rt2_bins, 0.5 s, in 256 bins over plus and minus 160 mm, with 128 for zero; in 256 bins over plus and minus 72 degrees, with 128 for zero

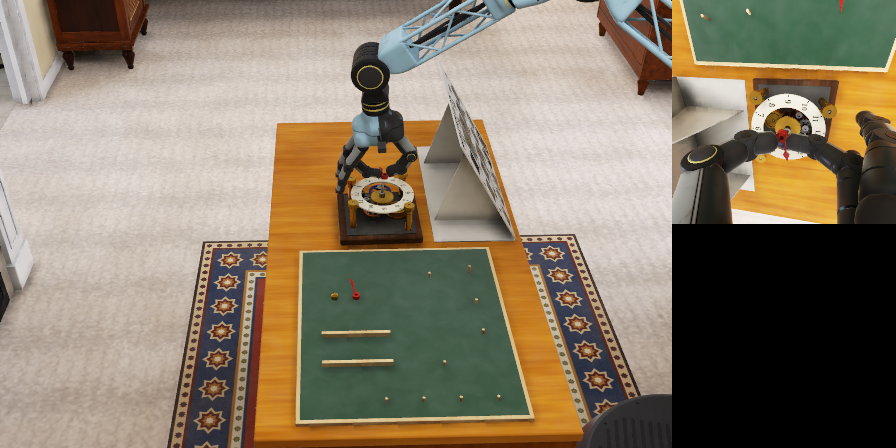R 829 -146 160, -11 -6 -99, 97 21 -12, 8, tips 0 -19 158, 30 101 173, 0 12 160, -30 100 173. Camera 600 1388 1205, 17 -78 -61, -98 -21 -1

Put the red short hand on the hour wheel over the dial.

0 135 104 113 128 128 128 255 128 128 128 128 128 128 128 128 128 128 128 128
